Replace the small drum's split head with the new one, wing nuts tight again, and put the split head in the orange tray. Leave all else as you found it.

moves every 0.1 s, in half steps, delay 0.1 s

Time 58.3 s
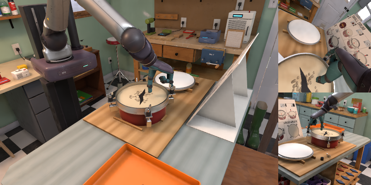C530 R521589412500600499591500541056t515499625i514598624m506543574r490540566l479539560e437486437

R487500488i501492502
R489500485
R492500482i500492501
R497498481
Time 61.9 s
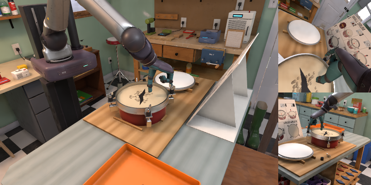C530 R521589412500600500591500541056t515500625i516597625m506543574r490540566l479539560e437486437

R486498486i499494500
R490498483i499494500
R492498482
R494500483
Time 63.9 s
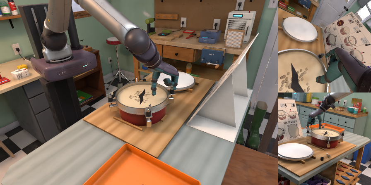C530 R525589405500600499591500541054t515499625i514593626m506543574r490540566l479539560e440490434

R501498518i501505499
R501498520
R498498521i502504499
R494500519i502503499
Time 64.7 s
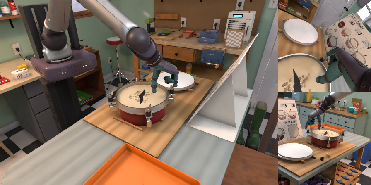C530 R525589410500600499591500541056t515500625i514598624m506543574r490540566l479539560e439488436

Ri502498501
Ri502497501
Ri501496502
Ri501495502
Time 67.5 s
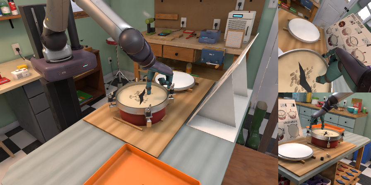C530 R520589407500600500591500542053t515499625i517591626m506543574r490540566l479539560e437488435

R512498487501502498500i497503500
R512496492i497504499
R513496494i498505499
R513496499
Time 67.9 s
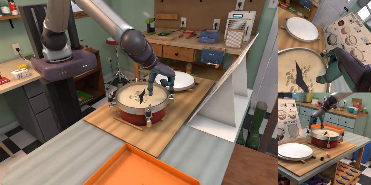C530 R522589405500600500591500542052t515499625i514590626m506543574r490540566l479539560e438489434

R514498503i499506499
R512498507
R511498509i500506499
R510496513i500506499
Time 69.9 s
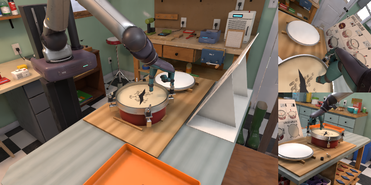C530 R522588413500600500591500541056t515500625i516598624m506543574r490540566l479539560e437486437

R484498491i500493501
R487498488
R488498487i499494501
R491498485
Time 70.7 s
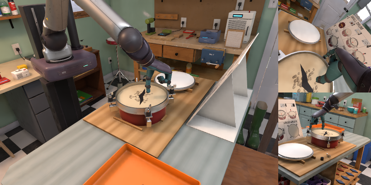C530 R519588410500600500591500541054t515500625i516594626m506543574r490540566l479539560e435486436

R503498482
R507498483
R509498484i498500499e515510500
R510500487
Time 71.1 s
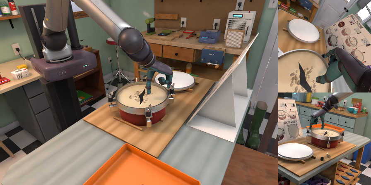C530 R520588407500600500591500542052t515500625i516590626m506543574r490540566l479539560e436488435

R511498489i498503499
R512498492i498505500
R513498494i498506500
R514498497i498506499
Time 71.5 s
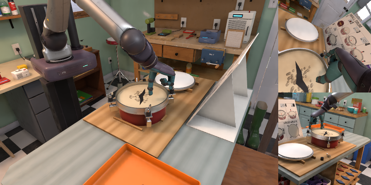C530 R522588405500600500591500542052t515499625i515590626m506543574r490540566l479539560e438489434

R514496503i499506499
R513496505
R511496509i500506499
R510498513500500500500i500506499
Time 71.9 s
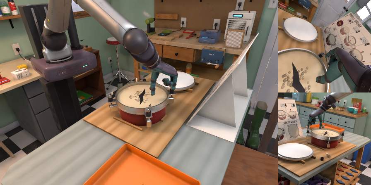C530 R524588405500600500591500541053t515499625i514592626m506543574r490540566l479539560e439490434

R509498515i500506499
R507498516i500506499
R504498517
R499500519i501505499
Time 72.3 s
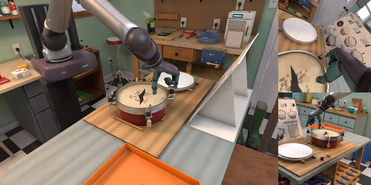C530 R526588407500600500591500541055t515500625i513595625m506543574r490540566l479539560e440490435

R496500520i502504499
R496500520i502503499
R494498519i503501500
R493498519
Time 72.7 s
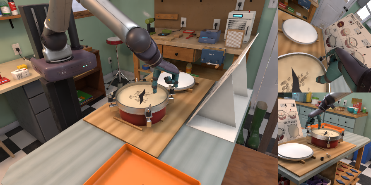C530 R526588409500600500591500541056t515499625i514597625m506543574r490540566l479539560e440489436

R489496517i503499500
R485498516i502498500
R485498511i500497501
R484498507i499498501
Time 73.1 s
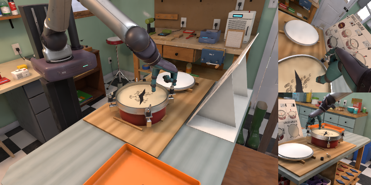C530 R524588412500600500591500541056t515500625i517597625m506543574r490540566l479539560e439488437

R487498506
R490498503i499499500
hold
hold
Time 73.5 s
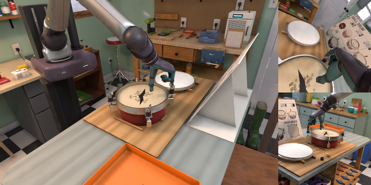C530 R523588413500600500591500541055t515499625i515595625m506543574r490540566l479539560e438487438

hold
hold
hold
hold
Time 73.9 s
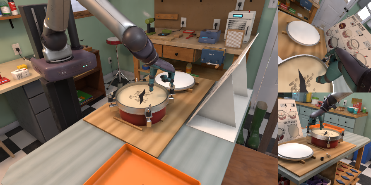C530 R523588413500600500591500541054t515499625i515594625m506543574r490540566l479539560e438487438

R518496503
R536490506
R551484508
R550480505
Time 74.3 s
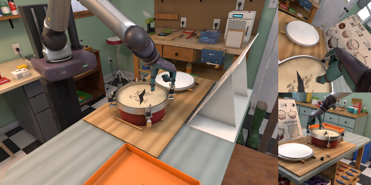C530 R525588413500600500591500541054t515499625i515594625m506543574r490540566l479539560e439487438

R540482503
R527484502
R514490502
hold
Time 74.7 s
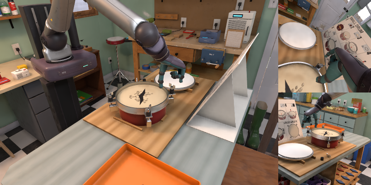C530 R533585414500600500591500541054t515500625i515594625m506543574r490540566l479539560e443490439

hold
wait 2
Rt500499500i501502500m500500504
Rt500495500i504506500m499504522
Rt500491499i506509499m498525542
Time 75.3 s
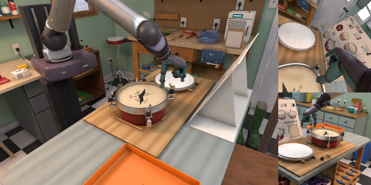C530 R534585414500600500591500541055t515499625i515595625m506543575r490540566l479539560e444490439

Rt500490499i507509499m499549543
Rm500557527
Rm502536508
Rm502518500
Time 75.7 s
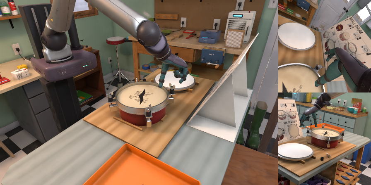C530 R534585414500600500591500541094t515488623i523606624m505588625r490540566l479539560e444490439

hold
hold
hold
R496500500t500510501i500495501m500493500
R496504500t500516501i500488501m500487500
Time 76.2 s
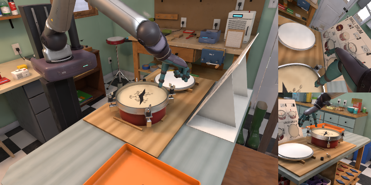C530 R534585414500600500591500541096t515488623i523606624m507606625r490540566l479539560e444490439

R496508500t500515501i500486501m500487501
R497510501t500512500i500489500m500487500
R498512499t500513500i500489500m500488500
R498510499t500514500i500489500m500488500
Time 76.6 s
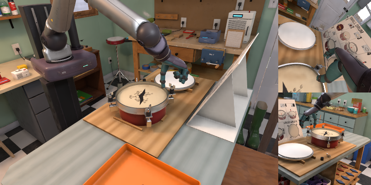C530 R534586414500600500591500541071t515505625i523591626m507591625r490540566l479539560e444490438

Rt500513500i500489500m500488500
Rt500510500i500489500m500488500
Rt500509500i500488500m500488500
Rt500502500i500495500m500495500
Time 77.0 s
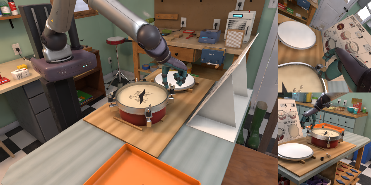C530 R534587414500600500591500541040t515521625i523577626m507575625r490540566l479539560e444491438

Rt500503500i500494500m500495500
Rt500503500i500494500m500495500
Rt500504500
Rt500505500i500494500m500495500
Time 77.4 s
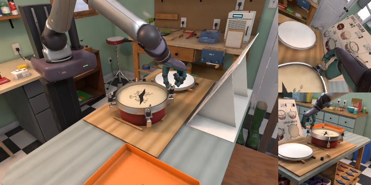C530 R534587414500600500591500541027t515525625i523568626m507567625r490540566l479539560e444491438

Rt500505500i500494500m500495500
Rt500505500i500494500m500495500
Rt500505500i500494500m500494500
Rt500505500i500494500m500494500
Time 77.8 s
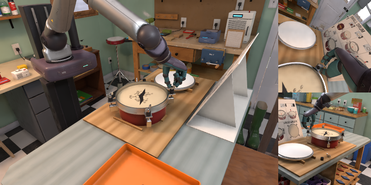C530 R534587414500600500591500541014t515531625i523560626m507560625r490540566l479539560e444491438

Rt500505500i500494500m500494500
Rt500505500i500493500m500494500
Rt500506499
Rt499506499i500497499m500499499
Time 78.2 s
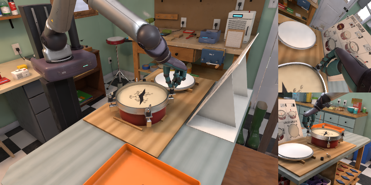C530 R534587414500600500591500541002t516537625i524554626m507554626r490540566l479539560e444491438

R496494500t500504498i499496498m499497498
R496490500t501509497i499494498m499494497r500501498l500500498
R496486500t502514495i498492497m499491496r500500497l501500497
R496484500t502515495i498492497
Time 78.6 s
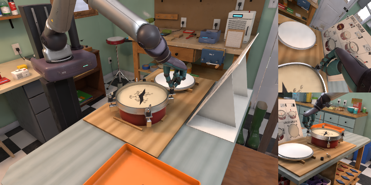C530 R534587414500600500591500541000t515538624i524552626m506553626r490540565l479539559e444491438

R496480500r500500497l501501497
R496476500r500500497
R497474501l500500498
R497478501r499500497l500500498
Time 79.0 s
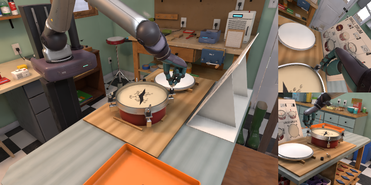C530 R533584414500600500591500541000t515539624i524550625m506552625r491540561l479540556e443490439

hold
Rr500501497l500501498
hold
hold
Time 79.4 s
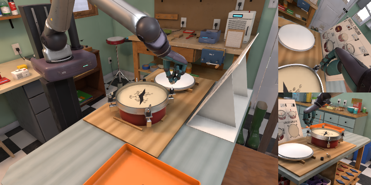C530 R533582414500600500591500541000t515539624i524550625m506552625r490540558l479540553e443489440

R522500504500494500500r499501499l500501498
R548502510500488500500
R581506519500480500500
R598516524500478500500r500502499
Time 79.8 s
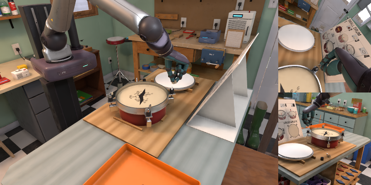C530 R537582415500600500590500544000t515539624i524550625m506552625r490541557l478542551e445491439

R594540523498478499500
R577568518499484497500e572596492
R546590510499490497500
R521600506
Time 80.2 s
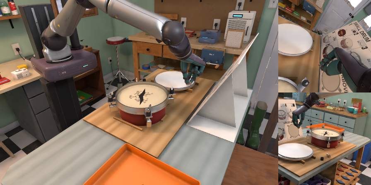C530 R552587418500600500584501554000t515539624i524550625m506552625r490543556l478542551e457505438

R506592502
R499578502
R497558501
R497540501500500500500
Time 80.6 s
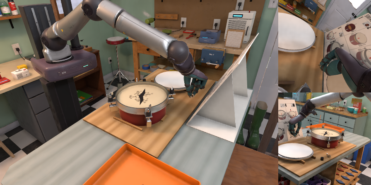C530 R555603419500600500583500556000t515539624i524550625m506552625r490543556l478542551e462515436

R497528501
R498522499
hold
hold
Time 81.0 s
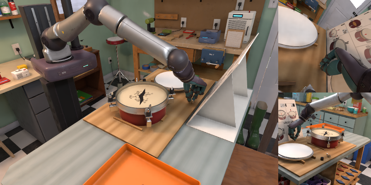C530 R555609419500600500583500556000t515539624i524550625m506552625r490543556l478542551e463518435

hold
hold
R497500501t501507498i499496499m500497499
Rt500499500i500499500m500499500
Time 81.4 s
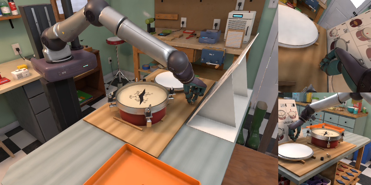C530 R556610419500600500583500556000t515539624i524550625m506552625r490543556l478542551e463519435

Rt500498500i500502500m500502500
Rt500496500i500504500m500504500
Rt500490500i500513499m500512499r500499502l500499501
Rt500485499i501520498m500514499r500497503l501497503
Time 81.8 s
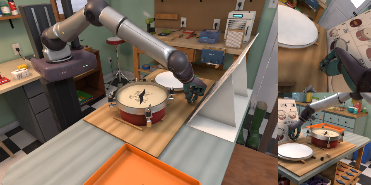C530 R556610419500600500583500556000t515537624i524551626m507554626r490543556l478542551e463519435

Rt500484500i500516499m500510500r500499505l501498505
Rt500491500i500507500r500499503
Rt500501500r500500502l500500502
Rt500505500i500498500r500501503l500500503
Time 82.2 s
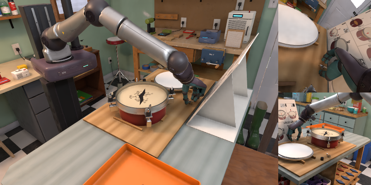C530 R556611419500600500583500556032t515521624i524569625m507567625r490541561l479539555e463519435

R497486501r500500502l500500502
R497470501r500500502
R497442501r500500502l500500502
R497410501r500500502
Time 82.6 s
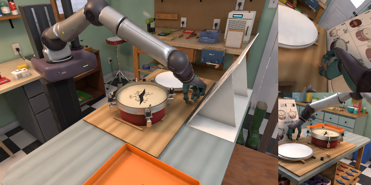C530 R556609419500600500583500556026t515526624i524567625m507567625r490541563l478539557e463518435

R493390501
R487382499r500499501
R482400497500506500500r500499501
R478428496500516500500e478446522
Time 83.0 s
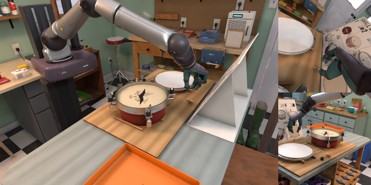C530 R555593419500600500583500556026t515526624i524567625m507567625r490541565l478539559e460510437

R480458496500528500500i500501500m500501500
R482478497500538500500
R484488498500544500500
R484490496500548500500
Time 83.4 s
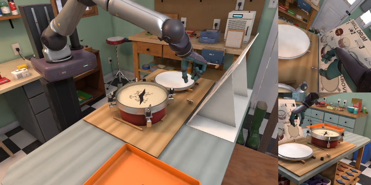C530 R552584418500600500589500545027t515526624i524568625m507568626r490540566l478539559e456500441

R483492495500550500500t500499500
R483492495500550500500
R482494497500548500500
R482494497501548498500
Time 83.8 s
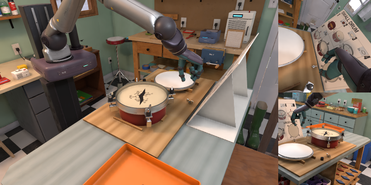C530 R550583418500600500598500518028t515525624i524568625m507568626r490540566l478539559e453493447

R482494497499548497500i500501500m500501500
R479496498498550499500
R479496498500550500500
R477496497500550500500
